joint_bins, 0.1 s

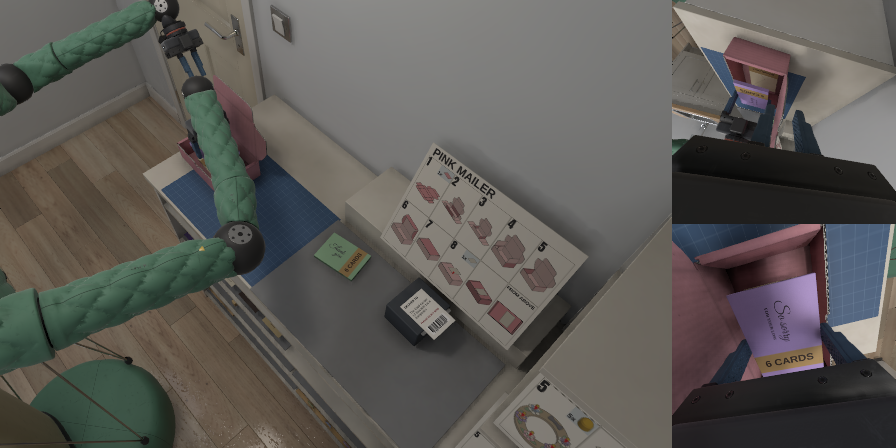R joints 78 15 -82 85 77 -93 -19, 814 115 99, 0 0 -100, -100 3 0, 94. L joints 64 43 -48 76 104 -92 -62, 910 306 196, -8 -66 -75, 100 -3 -8, 26. Torso joints 734. Base. Camera 364 -914 1253, 38 41 -83, 73 -68 0

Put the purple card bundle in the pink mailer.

127 128 128 128 127 128 128 185 128 128 128 128 128 128 128 61 128 128 128 128
